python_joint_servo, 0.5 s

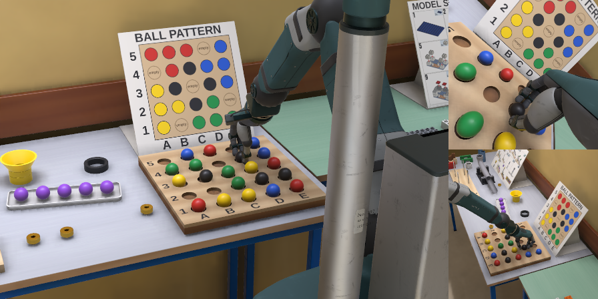R joints 8 33 102 6 0, 670 -67 802, 3 0 -100, 99 -13 3, 25, tips 15 25 125, 24 65 126, 6 65 125. Torso joints 485. Base. Camera -686 645 1570, 80 -40 -44, -44 -90 1
arm.servo_j([0.134, 0.581, 1.775, 0.113, 0.000])
arm.gripper.move(0.025)
arm.move_thumb(0.015, 0.025, 0.125)
arm.move_index(0.024, 0.065, 0.126)
arm.move_middle(0.006, 0.065, 0.125)
torso.move(0.485)
base.move(0.000, 0.000, 0.000)

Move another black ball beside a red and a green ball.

arm.servo_j([0.120, 0.546, 1.771, 0.153, -0.003])
arm.gripper.move(0.009)
arm.move_thumb(0.016, 0.034, 0.123)
arm.move_index(0.024, 0.061, 0.125)
arm.move_middle(0.006, 0.064, 0.125)
